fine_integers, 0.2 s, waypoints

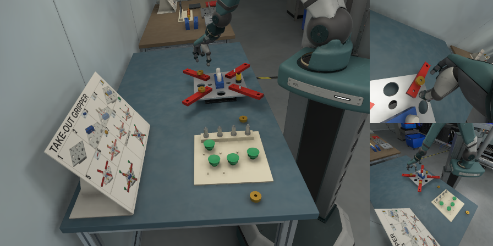R 45 -519 143, 0 0 -100, -6 -100 0, 38, tips 15 11 124, 15 83 126, 7 44 74. Base. Camera 860 271 642, -52 -62 -59, -71 70 -11
4453,-51949,14261,-31368,921,-2,3779,1512,1052,12414,1503,8297,12563,669,4364,7400,0,0,0

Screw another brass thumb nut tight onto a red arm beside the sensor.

4445,-51954,14230,-31369,923,2,3775,1509,1053,12415,1421,8309,12500,666,4366,7411,-1104,-6,122
